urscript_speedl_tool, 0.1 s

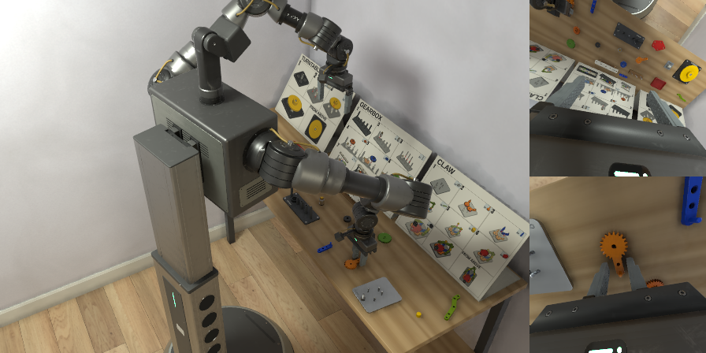R 298 1431 1266, 0 100 -1, -47 1 88, 31. L 213 989 1576, 0 100 0, -66 0 75, 110. Base. Camera 1449, -1 64 77, 100 2 0

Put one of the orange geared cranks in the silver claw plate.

speedl(in_tool([0.001, 0.003, 0.004, 0.00, 0.00, 0.00]), a=5) # right
rq_move(182) # right
speedl(in_tool([0.000, 0.000, 0.000, 0.00, 0.00, 0.00]), a=5) # left
rq_move(0) # left
set_base([0.000, 0.000, 0.00])
